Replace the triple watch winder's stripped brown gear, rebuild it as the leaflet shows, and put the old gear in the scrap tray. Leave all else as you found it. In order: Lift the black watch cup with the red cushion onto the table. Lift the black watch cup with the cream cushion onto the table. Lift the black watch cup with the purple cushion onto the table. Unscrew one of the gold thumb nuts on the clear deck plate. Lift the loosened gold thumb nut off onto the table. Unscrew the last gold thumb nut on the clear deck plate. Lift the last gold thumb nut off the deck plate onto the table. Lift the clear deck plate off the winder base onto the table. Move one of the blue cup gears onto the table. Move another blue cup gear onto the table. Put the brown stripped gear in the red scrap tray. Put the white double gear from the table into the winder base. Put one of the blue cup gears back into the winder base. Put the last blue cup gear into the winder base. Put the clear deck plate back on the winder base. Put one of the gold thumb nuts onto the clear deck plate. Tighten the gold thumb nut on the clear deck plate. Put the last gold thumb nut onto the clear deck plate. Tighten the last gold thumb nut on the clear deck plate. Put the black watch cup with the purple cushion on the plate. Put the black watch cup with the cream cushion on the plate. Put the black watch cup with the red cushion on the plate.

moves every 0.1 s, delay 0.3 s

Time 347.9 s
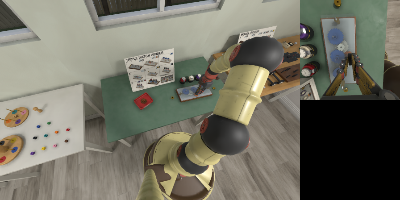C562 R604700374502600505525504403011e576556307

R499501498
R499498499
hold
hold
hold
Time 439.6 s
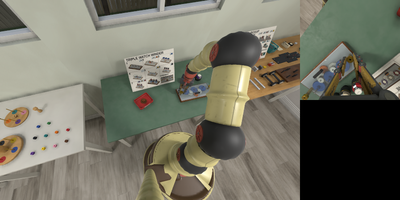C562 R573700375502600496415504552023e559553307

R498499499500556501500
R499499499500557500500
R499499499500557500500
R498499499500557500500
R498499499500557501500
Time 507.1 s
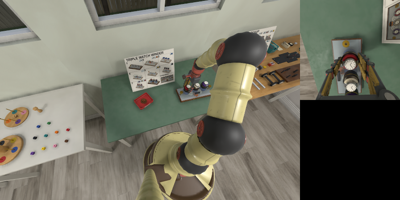C562 R585697380498600496475504597056e565555309

R499502498
hold
hold
R499501498
R499500498
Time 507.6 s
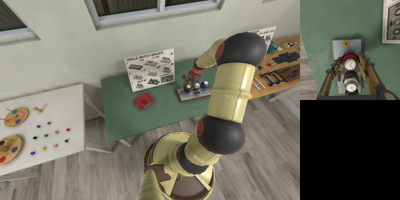C562 R585697380498600496475504597057e565555310

R499499499
R499498499
R499497499
hold
R499496498500501500504
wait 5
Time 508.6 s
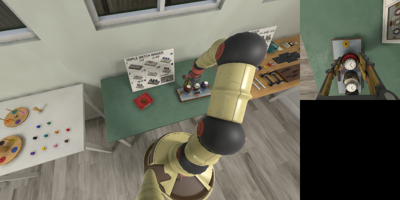C562 R585697379498600496476504597056e565555309

hold
R499497498500500500523
hold
hold
hold
hold
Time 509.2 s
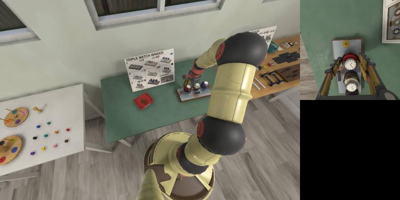C562 R585697379498600496476504597063e565555309

hold
hold
R499495499501500500540
R500491499501500500540
R500483498500500500540
R500477497500500500540
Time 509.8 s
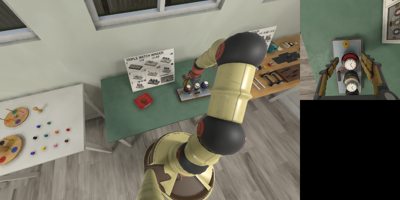C562 R585697379498600496476504597080e565555309

R500470497500500500540
R500465496500500500540
R502461495500500500537
R504461491
R508464485
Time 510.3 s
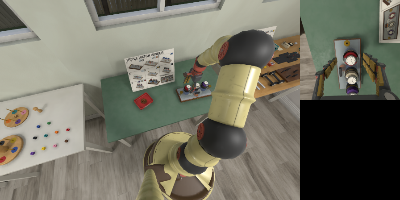C562 R585689379498600496476503597095e564551305

R511467481
R512471479
R510473479
R509476482
R508479485
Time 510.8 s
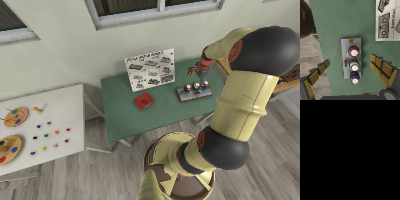C562 R588671374498600497476503597132e563542293

R507484488
R505487490
R503490493
R502492495
hold
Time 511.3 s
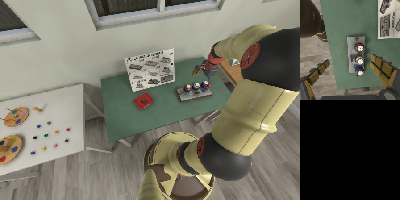C562 R593660366498600497476503597132e561537283

R500498498
hold
hold
hold
hold
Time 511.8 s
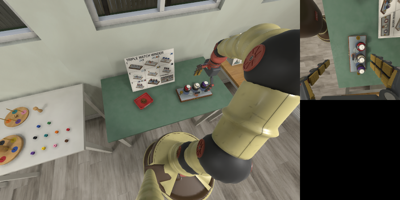C562 R594658364498600496476503597132e561536281

hold
hold
hold
hold
hold
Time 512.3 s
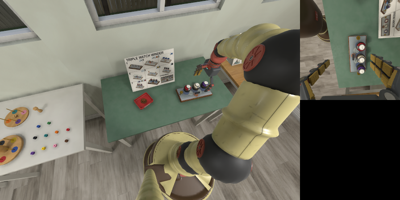C562 R594658364498600496476503597132e561536281

hold
hold
hold
hold
hold
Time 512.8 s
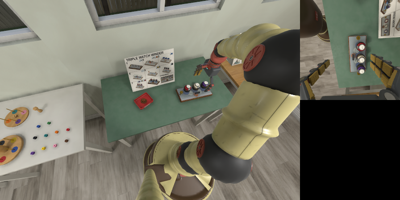C562 R594658364498600496476503597132e561536281

done
